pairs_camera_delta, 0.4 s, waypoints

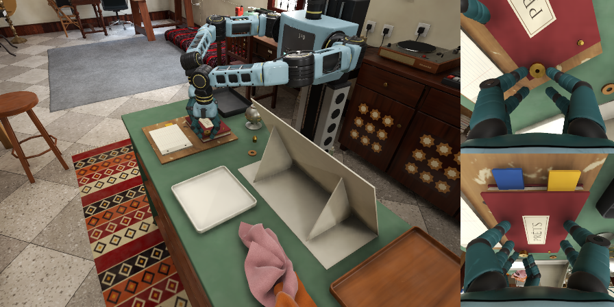R -110 -161 1112, 20 93 29, 87 -31 39, 80, tips 19 -48 131, 19 48 131, -19 48 131, -19 -48 131. L -91 -79 1010, 0 78 62, 100 4 -4, 26, tips 18 21 131, 19 -22 131, -19 -21 131, -19 22 131. Base. Camera 621, 0 -78 -62

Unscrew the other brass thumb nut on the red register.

R: position x=+0 y=+5 z=+4 rotation rx=-0.2 ry=+0.2 rz=-0.1 grip=-4 thumb thumb_x=+0 thumb_y=+2 thumb_z=+0 index index_x=+0 index_y=-3 index_z=+1 middle middle_x=+0 middle_y=+0 middle_z=+0 ring ring_x=+0 ring_y=+0 ring_z=+0 | L: position x=+0 y=+5 z=+4 grip=-20 thumb thumb_x=+0 thumb_y=-3 thumb_z=+0 index index_x=+0 index_y=+4 index_z=+0 middle middle_x=+0 middle_y=+6 middle_z=+0 ring ring_x=+0 ring_y=-5 ring_z=+0 | base forward=+0 left=+0 turn_left=+0.0
